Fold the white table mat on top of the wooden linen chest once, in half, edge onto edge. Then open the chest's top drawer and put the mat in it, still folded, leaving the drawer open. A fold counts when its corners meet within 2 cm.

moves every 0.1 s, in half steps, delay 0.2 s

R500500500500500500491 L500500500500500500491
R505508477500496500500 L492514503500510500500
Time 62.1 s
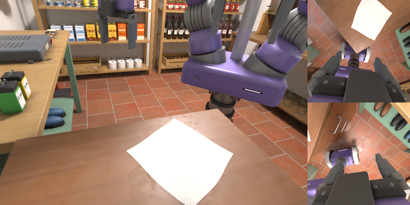C533 R472539394500600500411500546094e513448449 L542517342500600500411500546094e607449379

R513520444500490500482 L481538507500524500482
R515530419500484498500 L475554507498532498500
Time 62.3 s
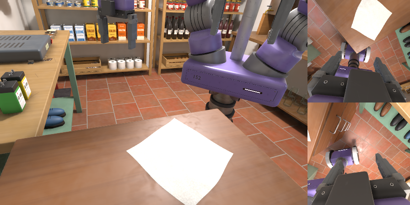C533 R472539394500600500411500545094e513448449 L542517342500600500411500546094e607449379

R517532415500484498490 L473556508498534498489
R519530417500484498500 L471552510500536500500
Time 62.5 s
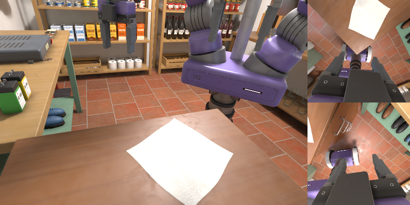C533 R474541389500600500409500542077e511450444 L541521343500600500415500553078e605450378

R519528419498484498491 L473554512500536500491
R517530417498484500500 L473554510498534500500
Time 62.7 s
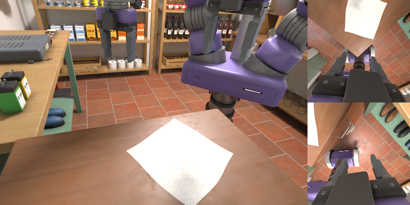C533 R476545377501600500406501535067e509452437 L537529344501600499425501567067e602452377

R517530417500484500491 L471554510498534500491
R517530417500484498500 L473554510498534500500
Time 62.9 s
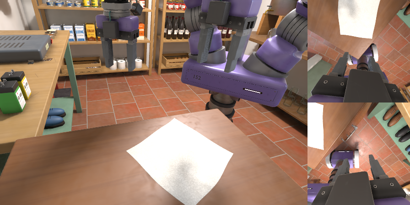C533 R478548370502600500405502531058e507455430 L534533345501600499433501574058e599454375

R517530417498486498491 L473554510498536500491
R517530417498486500500 L473554510498536500500
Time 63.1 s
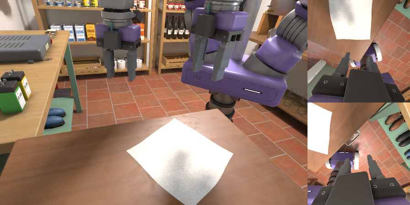C533 R480551361502600500403502525049e505459422 L531539346501600498443502582049e596456374

R517530419500484500491 L473554510500534498491
R517530417500484498500 L473554510500534498500
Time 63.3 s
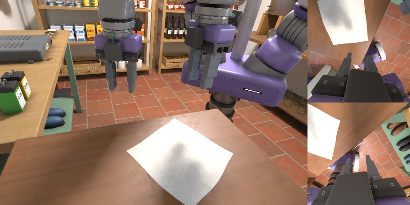C533 R482555349503600500402503518040e505464414 L527547347501600497458503591040e593458373

R517530417498484498491 L471554510498534500491
R519530419498484498500 L471554510498534500500
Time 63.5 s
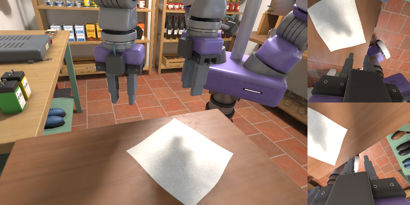C533 R484559340503600501401503512031e505469407 L524553348501600497471503596031e589461371

R519530419498484500500 L473552510498534500500
R512524440498488500500 L481538507498526500500
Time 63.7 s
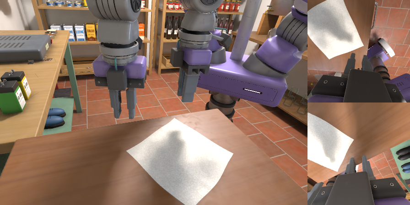C533 R486562331504600500400504505022e505476399 L521559350501600496484504599022e585464370

R504510473 L490516503
L498502502
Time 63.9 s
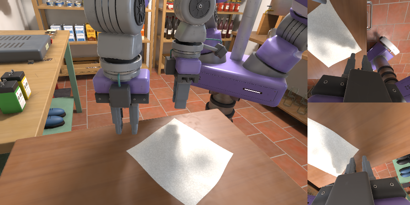C533 R488565322504600500400504499022e507484392 L518565350500600496496504600022e582468369

hold
hold
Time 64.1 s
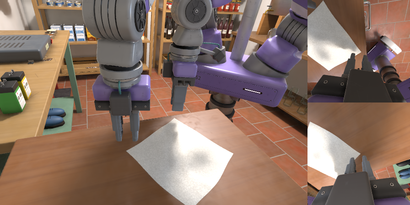C533 R488566320504600500400504498022e508488389 L518566351500600495499505600022e581469369

R500514500 L500514500
R500534502 L500534502
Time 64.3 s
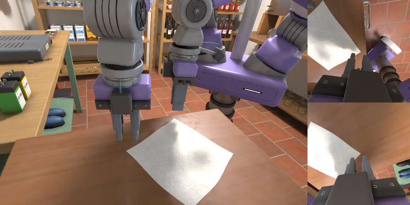C533 R488566320504600500400504498022e508488389 L518566351500600495499505600022e581469369

R500544502 L500544500
R500540500 L500540498
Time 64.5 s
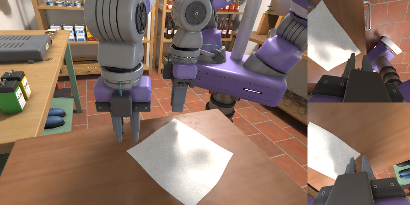C533 R489567320504600500400504498022e508488389 L518567351500600495498505600022e580470368

R500532500 L500532500
R500524500 L500524500
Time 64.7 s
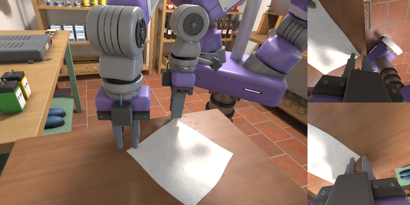C533 R488573321504600500400504499022e507490389 L518573351500600495498505600022e579472368

R500516500 L500516500
hold
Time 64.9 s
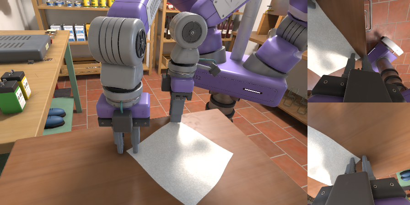C533 R489576321504600500400504499022e507492388 L518576351500600495498505600022e577474367

hold
R502504500502500500495 L500504498500500500494
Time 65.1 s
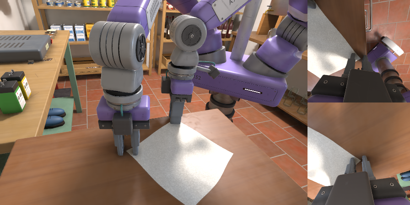C533 R489577321504600500400504499022e507492388 L518577351500600495498505600022e577474367

R506504501502500500489 L499504494500500500489
R508504501 L501504492
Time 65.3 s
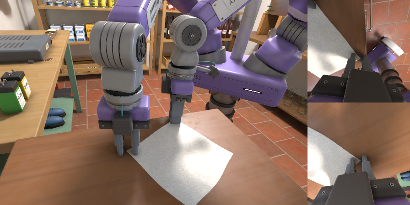C533 R489577321504600500400504499022e507492388 L518577351500600495498505600022e577474367

R510504499500500498487 L501504490500500500492
R506504499 L501504492
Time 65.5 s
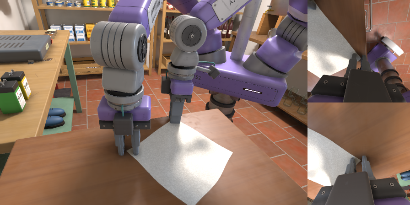C533 R489577321504600500400504499014e507492388 L518577350500600495498505600011e577475367

R506504499500500500497 L501504494
hold
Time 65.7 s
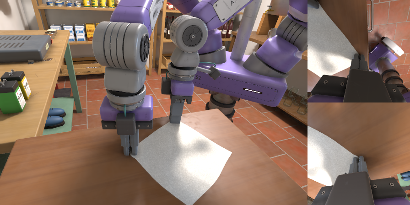C533 R490577321504600500400504499006e507492388 L518577349500600495499505600005e577475366

R502506500500500500506
L502504498500500500495
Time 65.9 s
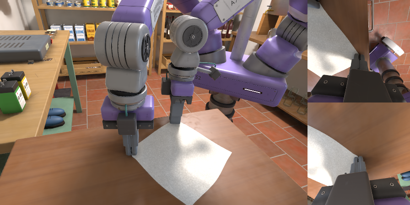C533 R491577321504600500400504499001e507492388 L518577349500600495499505600005e577475366

hold
R502504500500500500495
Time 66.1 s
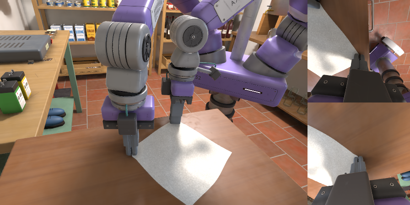C533 R491577321504600500400504499001e507492388 L518577349500600495499505600001e577475366

hold
hold
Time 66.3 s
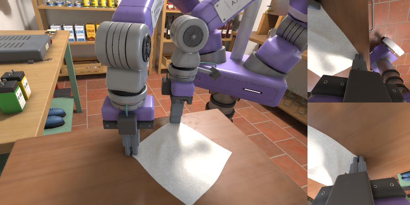C533 R491577321504600500400504499005e507491388 L518577349500600495499505600000e577475366

hold
hold
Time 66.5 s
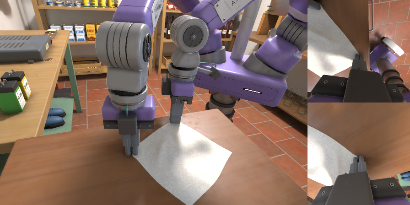C533 R491577321504600500400504499002e507491388 L518577349500600495499505600000e577475366

hold
R500500500 L500500498
R502478500 L501480496
R504456499 L499458496
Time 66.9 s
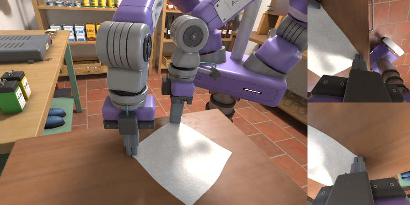C533 R491577321504600500400504499001e508491388 L518577349500600495499505600000e577475366

R504464499 L500464500
hold
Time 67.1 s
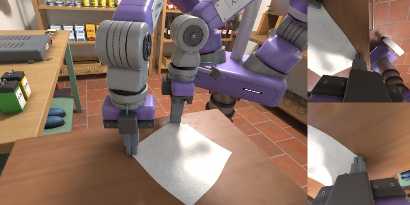C533 R491575321504600500400504499001e508490388 L518576348500600496499504600000e578474366

R498500498 L500500498
hold
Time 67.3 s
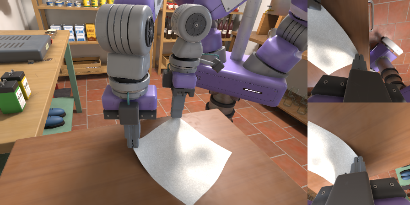C533 R491571321504600500400504499001e508488389 L518571348500600495499505600000e579472367

hold
hold
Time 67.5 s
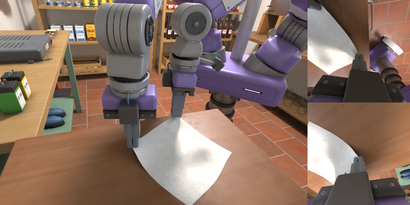C533 R491571321504600500400504499001e508488389 L518571348500600495499505600000e579472367

hold
R509464519500512500500 L519464508502512500500
